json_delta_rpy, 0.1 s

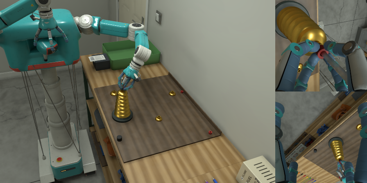R 352 51 453, 0 0 -100, 0 100 0, 126, tips 0 -73 123, 72 0 123, 0 72 123, -72 0 123. L 495 372 214, 2 -50 -87, 72 -60 36, 14, tips 0 15 123, 12 0 123, 0 -12 122, -14 0 124. Base. Camera 1544 53 998, -75 29 -60, 34 94 3

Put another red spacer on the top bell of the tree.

{"left": {"grip": 0.14, "index": {"index_x": 2.5, "index_y": 0.0, "index_z": 0.2}, "middle": {"middle_x": 0.0, "middle_y": -2.2, "middle_z": 0.0}, "ring": {"ring_x": -2.5, "ring_y": 0.0, "ring_z": 0.2}}}
